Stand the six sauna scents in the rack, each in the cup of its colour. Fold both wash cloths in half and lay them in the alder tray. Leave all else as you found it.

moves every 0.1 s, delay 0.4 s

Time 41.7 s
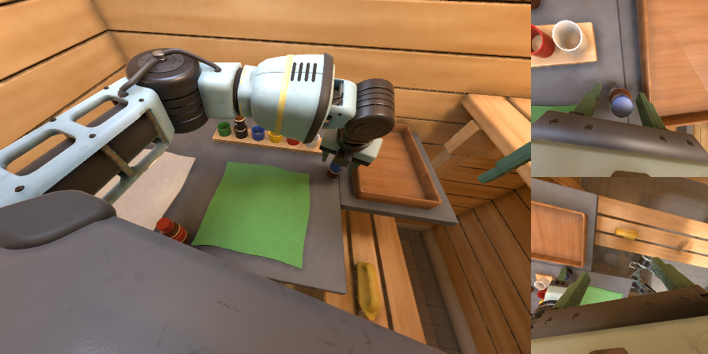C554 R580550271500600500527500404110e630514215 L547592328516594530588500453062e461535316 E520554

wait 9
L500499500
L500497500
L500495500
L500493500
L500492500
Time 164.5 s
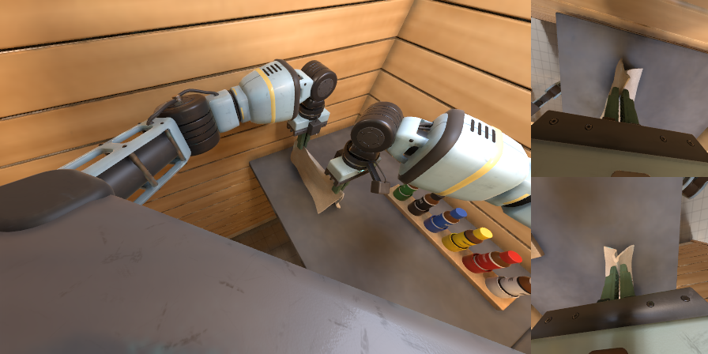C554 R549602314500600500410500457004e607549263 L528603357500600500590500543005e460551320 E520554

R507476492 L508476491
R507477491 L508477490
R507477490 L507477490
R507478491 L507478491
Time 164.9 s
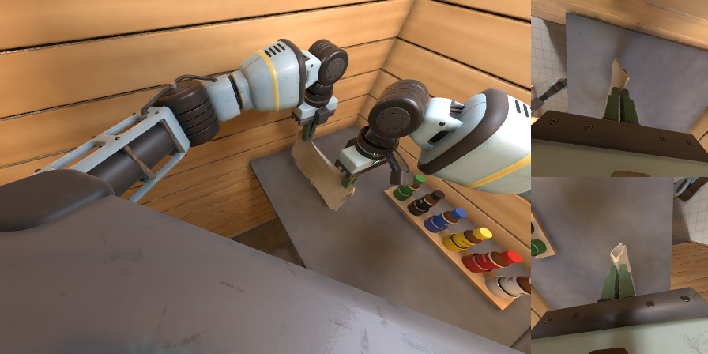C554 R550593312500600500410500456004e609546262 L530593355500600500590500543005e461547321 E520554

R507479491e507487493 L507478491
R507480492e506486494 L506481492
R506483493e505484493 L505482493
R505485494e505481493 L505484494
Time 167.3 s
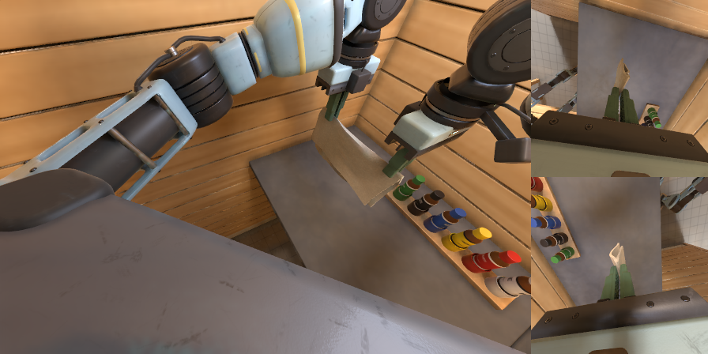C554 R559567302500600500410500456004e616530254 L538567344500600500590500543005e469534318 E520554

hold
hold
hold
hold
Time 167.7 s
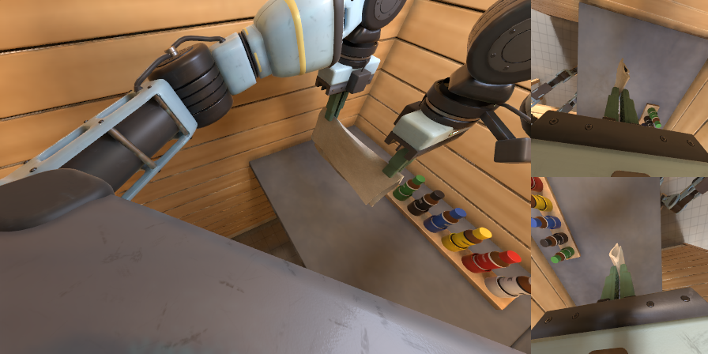C554 R559567302500600500410500456004e616530254 L538567344500600500590500543005e469534318 E520554

hold
hold
B500500498
B501500494
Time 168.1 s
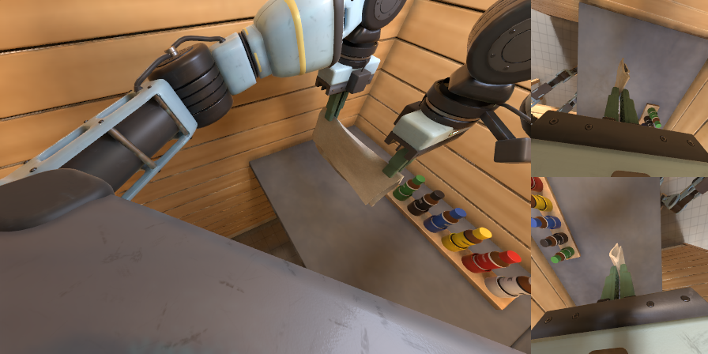C554 R559567302500600500410500456004e616530254 L538567344500600500590500543005e469534318 E520554

B502500487
B503501480
B503501473
B504501468
B505501461
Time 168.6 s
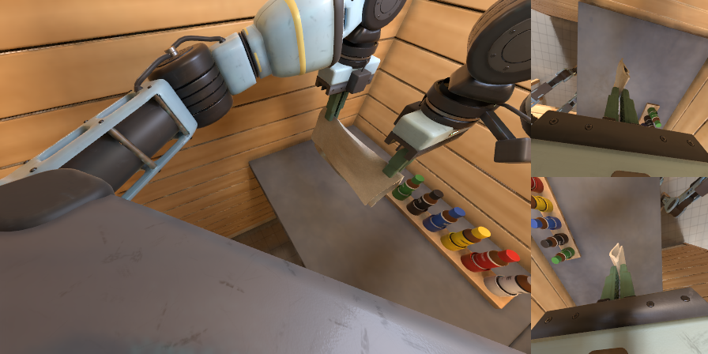C554 R559567302500600500410500456004e617530253 L538567344500600500590500543005e470534318 E520554

B506501455
B507502449
B507502445
B507502440
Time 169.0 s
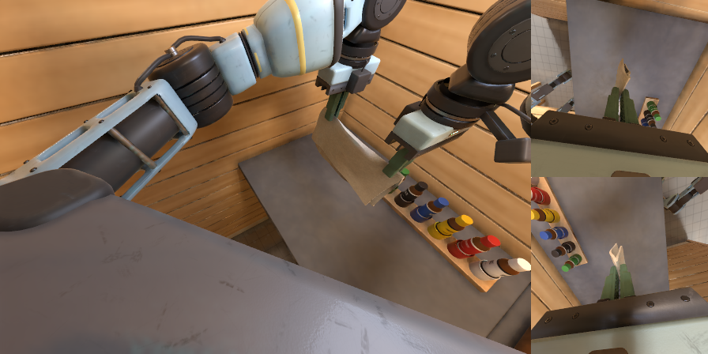C554 R559567302500600500410500456004e616530254 L538567344500600500590500543005e469534318 E520554

B508501435
B509501431
B510502427
B510502423
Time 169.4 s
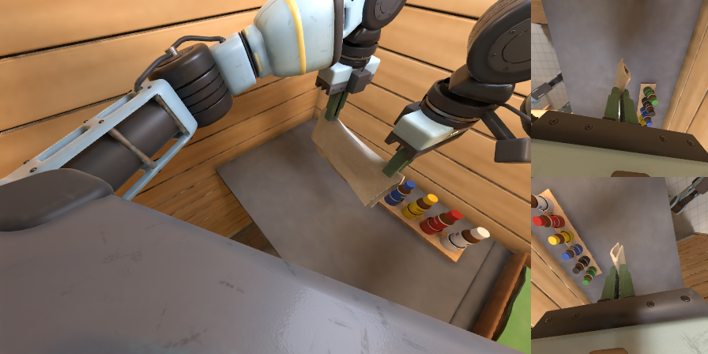C554 R559567302500600500410500456004e616530254 L538567344500600500590500543005e469534318 E520554

B510502420
B511502419
B511502416
B511502415
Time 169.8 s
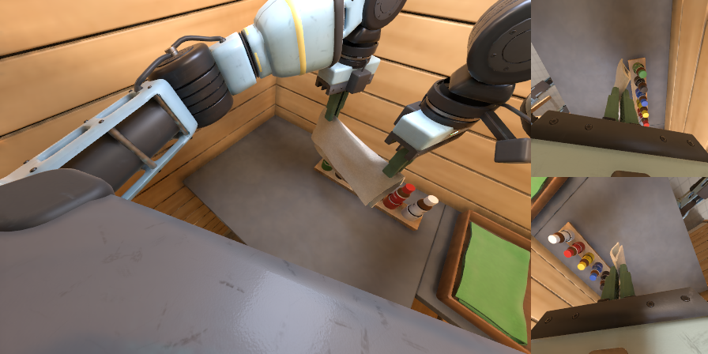C554 R559567302500600500410500456004e618530251 L538567344500600500590500543005e473534319 E520554

B511502415
B511502414
B511502415
B511502415
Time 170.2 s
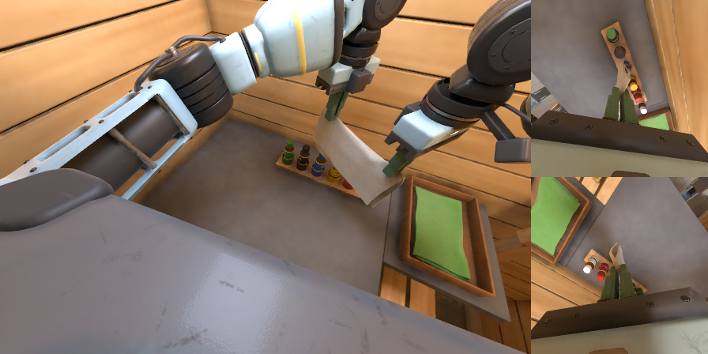C554 R559567302500600500410500456004e616530254 L538567344500600500590500543005e469534318 E520554

B511502417
B511502418
B510502421
B510502423
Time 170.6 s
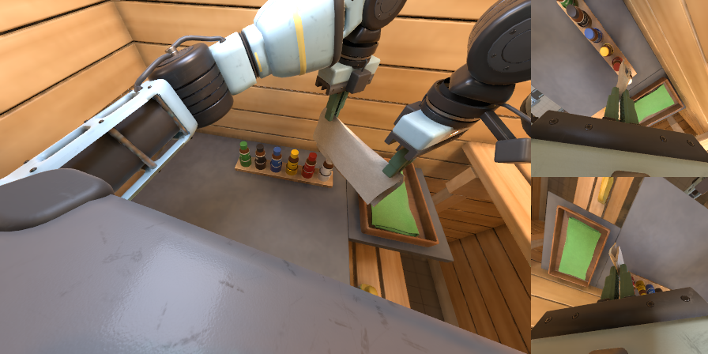C554 R559567302500600500410500456004e616530254 L538567344500600500590500543005e469534318 E520554

B510502426
B509502430
B508502434
B508501439
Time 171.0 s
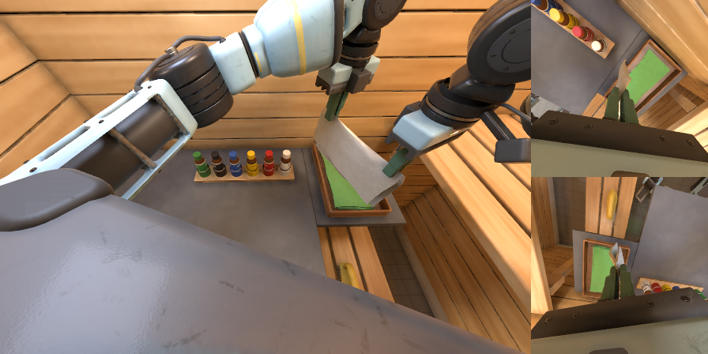C554 R559567302500600500410500456004e616530254 L538567344500600500590500543005e469534318 E520554

B508501444
B507501449
B506502454
B505501460
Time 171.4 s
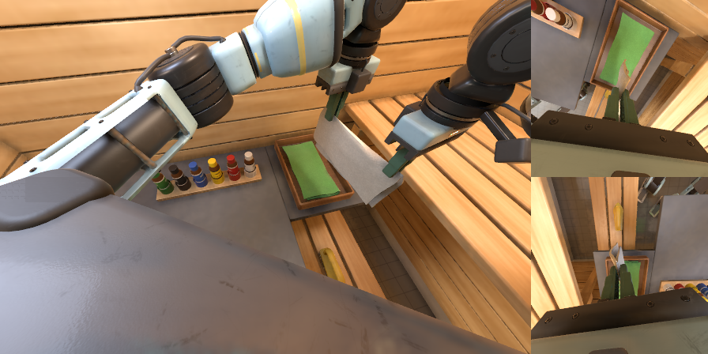C554 R559567302500600500410500456004e616530254 L538567344500600500590500543005e469534318 E520554

B504501466
B503501473
B502501480
B502500486
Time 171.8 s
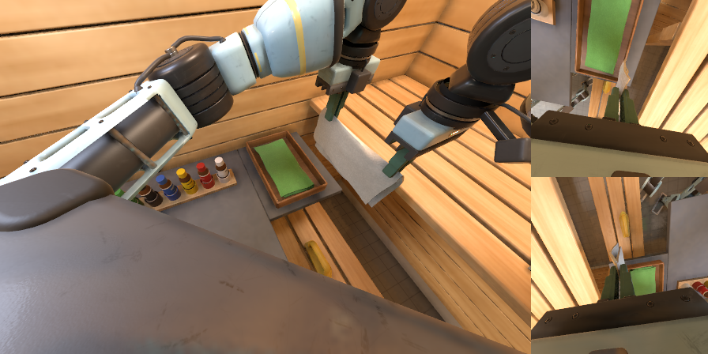C554 R559567302500600500410500456004e616530254 L538567344500600500590500543005e469534318 E520554

B501500492
hold
hold
hold
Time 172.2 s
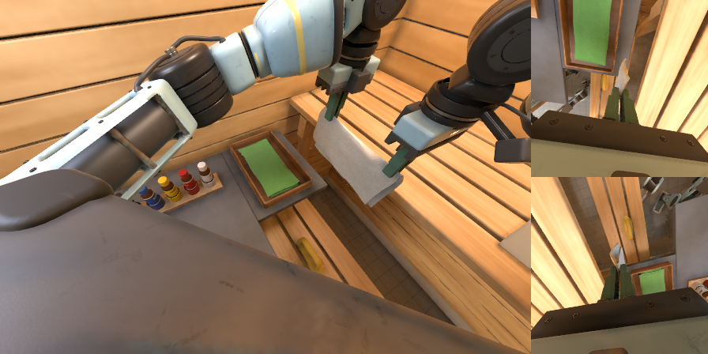C554 R559567302500600500410500456004e616530254 L538567344500600500590500543005e469534318 E520554

hold
hold
hold
hold
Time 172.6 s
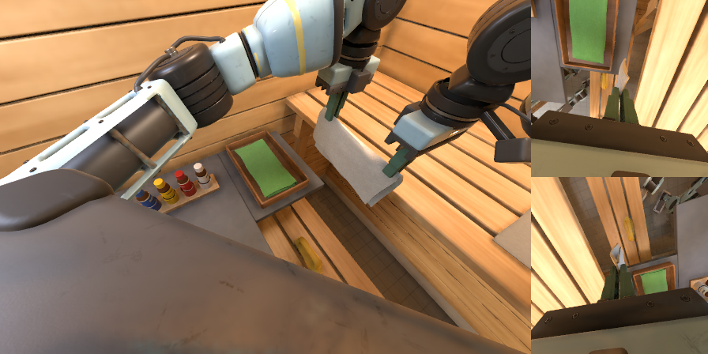C554 R559567302500600500410500456004e616530254 L538567344500600500590500543005e469534318 E520554

hold
hold
hold
hold
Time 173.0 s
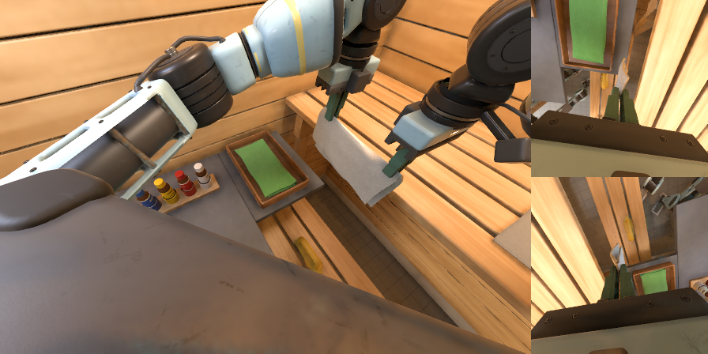C554 R559567302500600500410500456004e616530254 L538567344500600500590500543005e469534318 E520554

hold
hold
hold
hold
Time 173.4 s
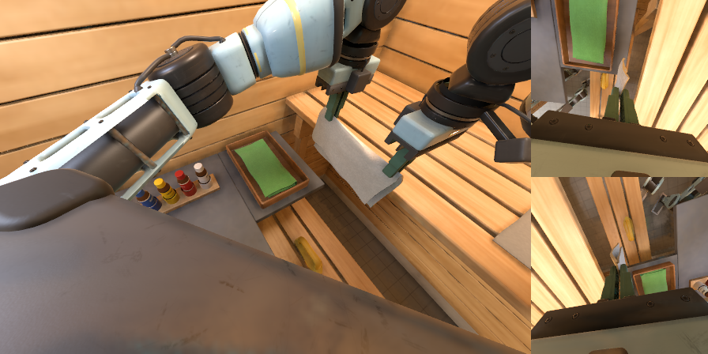C554 R559567302500600500410500456004e616530254 L538567344500600500590500543005e469534318 E520554

hold
hold
hold
hold
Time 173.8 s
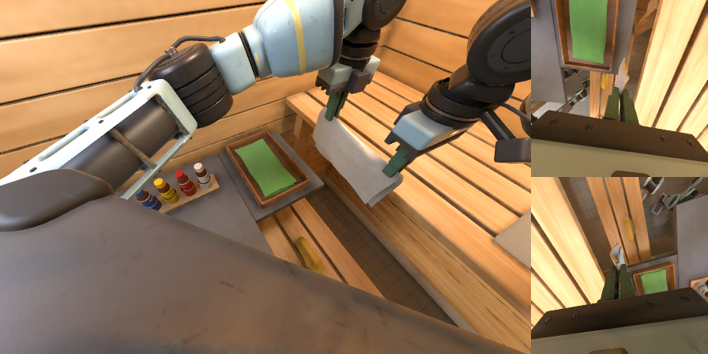C554 R559567302500600500410500456004e616530254 L538567344500600500590500543005e469534318 E520554

hold
R499501500 L499500500
R498502499 L497501501e496497502
R496502500 L495501501e493496503
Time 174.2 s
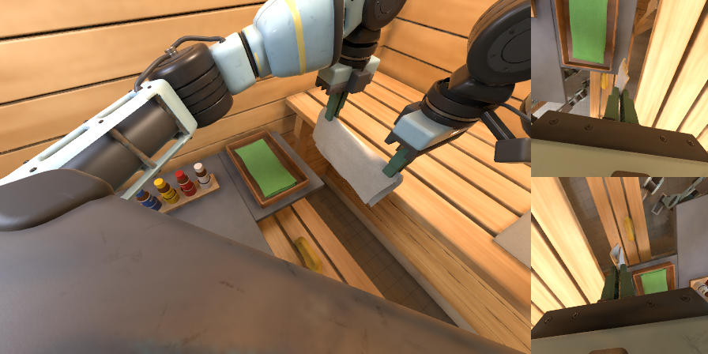C554 R559567302500600500410500456004e616530254 L538567344500600500590500543005e469534318 E520554

R494502501 L493501502e491496504
R491502502 L490502503e488498505
R488503503501500500500 L488503502500500500500e485498505
R486504504 L485504503e483497506
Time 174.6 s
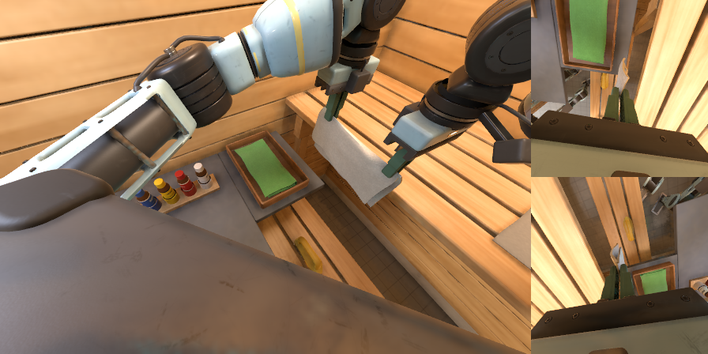C554 R558567302500600500410500456004e616530254 L538567344500600500590500543005e468534318 E520554

R484505504 L483505503500499500500e481499506
R481507504500500501500 L480506504
R479505505 L478505505501500501500
R477507506501499500500 L475508505501500501500
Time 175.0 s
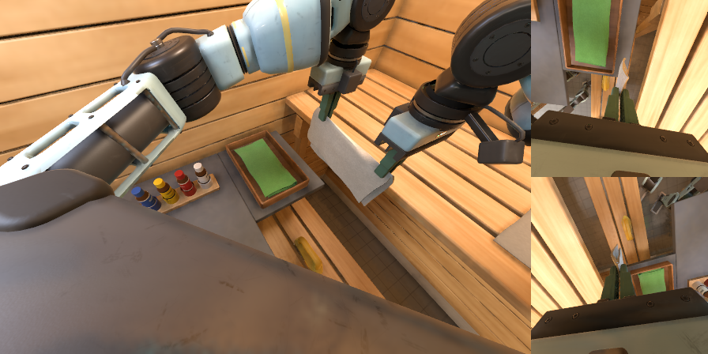C554 R555568303500600500410500456004e614530256 L534568345500600500590500543005e463532320 E520555

R475507507 L472508505
R472508507501499501500 L470508506500499500500
R470508507 L469508507500498501500
R469508507501499501500 L468508507501499501500
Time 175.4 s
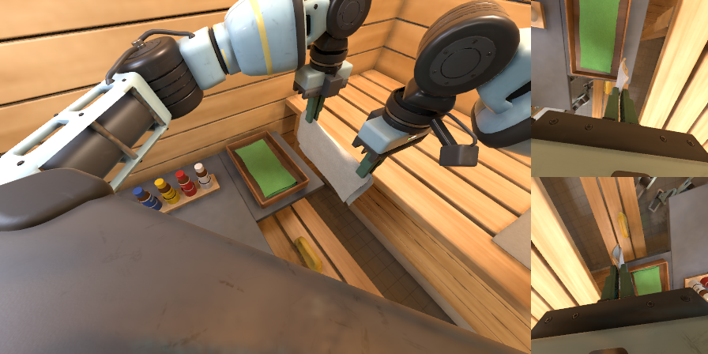C554 R547571305500600501410500456004e610531261 L526571347500600501590500544005e455534323 E520554

R469508507 L468508507501499501500e469503502
R469509507 L467508507
R470509507501499500500e477500513 L468508507501499500500
R470508507 L468507507501499500500
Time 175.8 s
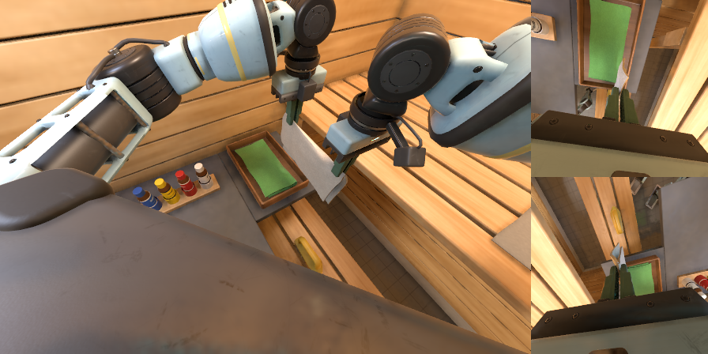C554 R535575308499600502411500454004e601533268 L513575349499600502589500546005e442537325 E520554

R470507507501499501500 L468508506
R470509507501499501500 L468509506501499501500
R470509508 L468509507
R469508508501499501500 L468508507501499501500
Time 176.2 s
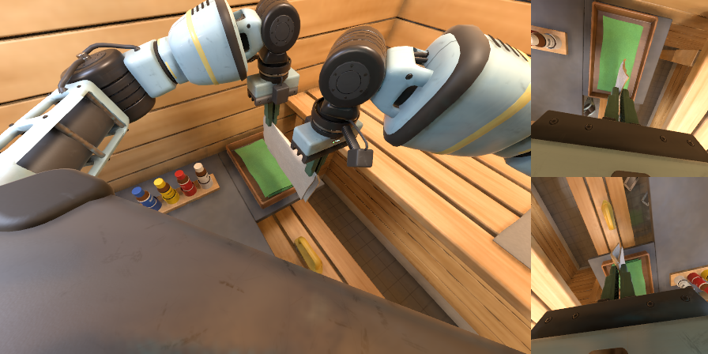C554 R522578310499600503412500453004e591533274 L499578352498600503588500547005e429539325 E520554

R470508507502499501500 L469508507
R471509507 L470508506500499501500e475501493
R473508506501499500500e475501505 L472508506501499501500e477500492
R476508506e477500504 L475508506e480501492
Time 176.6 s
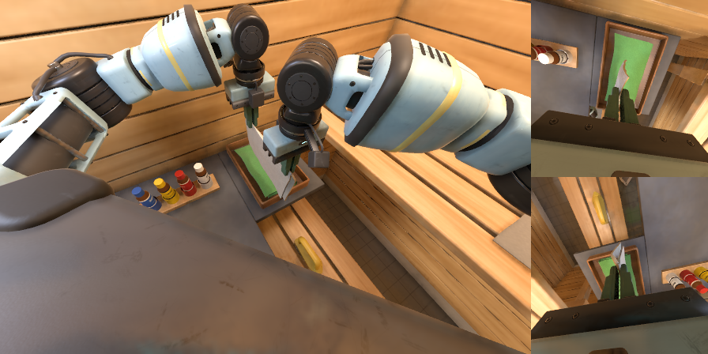C554 R507582314498600504413500452004e576535280 L484582355498600505588500548005e414542323 E520554

R478507506501499501500 L478508506501499500500
R482510505501500501500 L481511505
R485509505502500501500 L485509506501500501500
R489510504 L488509505
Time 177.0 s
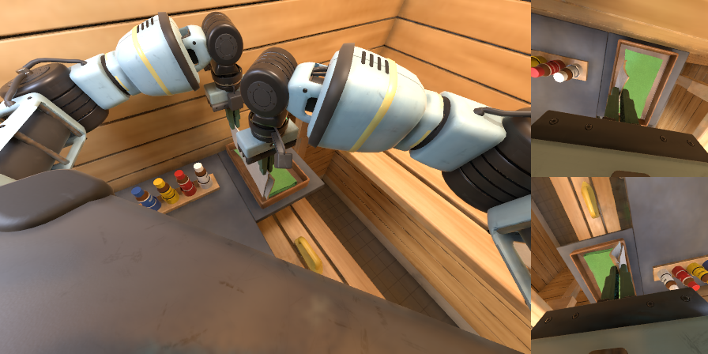C554 R496585316497600505413500450004e568536282 L472585357496600506587500549005e406542320 E520555

R492510503 L492510503
R496509502 L496510502
R499507501 L499508502
R501505501 L500505501
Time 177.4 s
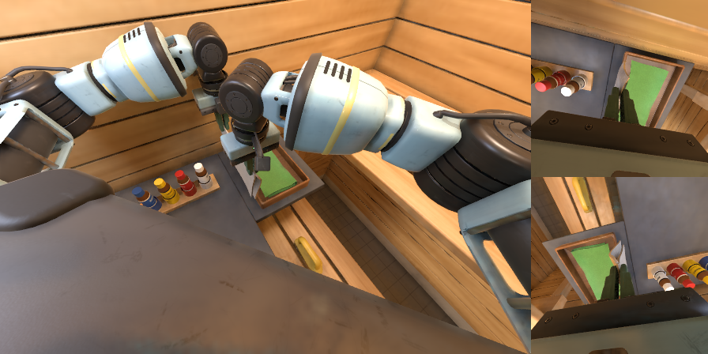C554 R487589319496600507414500450004e559539283 L463589360496600507587500550005e400544317 E520554

R502504501 L501503500
hold
hold
hold
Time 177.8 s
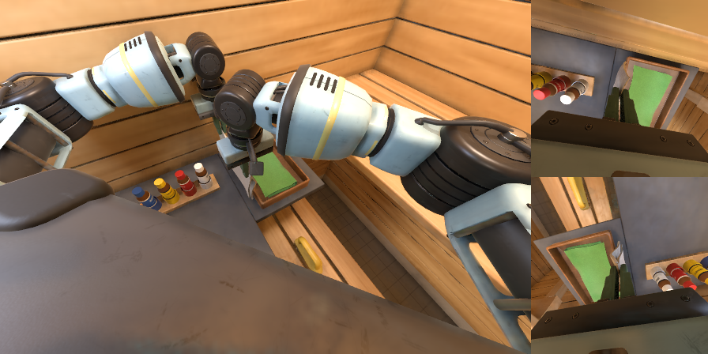C554 R486593320496600507414500450004e558540283 L462593361496600507587500550005e399545317 E520554

hold
hold
hold
hold
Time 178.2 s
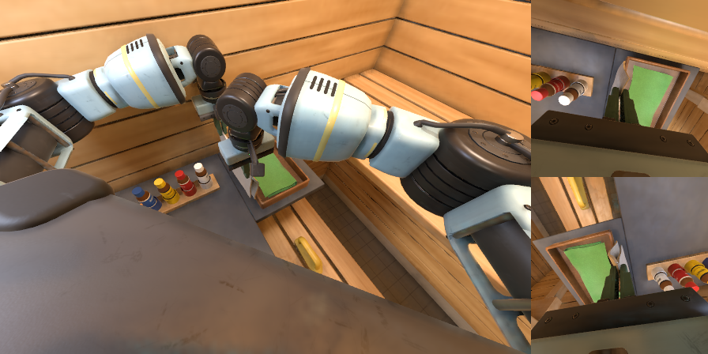C554 R486594320496600507414500450004e558541283 L462594361496600507587500550005e399546317 E520554

L500501501
R500501499 L501503501
R502504500 L502505501
R503507501 L503507501
R504510502 L504510502
